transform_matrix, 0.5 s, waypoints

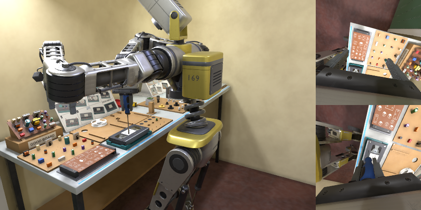R 241 109 979, 0 0 -100, 87 49 0, 25. L 324 375 1042, 0 0 -100, 100 0 0, 110. Base. Camera -421 881 1304, 52 -80 -30, -84 -54 -2
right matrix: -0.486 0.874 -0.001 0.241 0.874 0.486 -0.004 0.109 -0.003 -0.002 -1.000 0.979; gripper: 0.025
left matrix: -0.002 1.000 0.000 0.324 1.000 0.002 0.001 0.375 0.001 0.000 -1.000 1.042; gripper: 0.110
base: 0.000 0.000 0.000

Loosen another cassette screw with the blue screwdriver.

right matrix: 0.626 0.780 0.001 0.240 0.780 -0.626 -0.002 0.139 -0.001 0.002 -1.000 0.977; gripper: 0.000
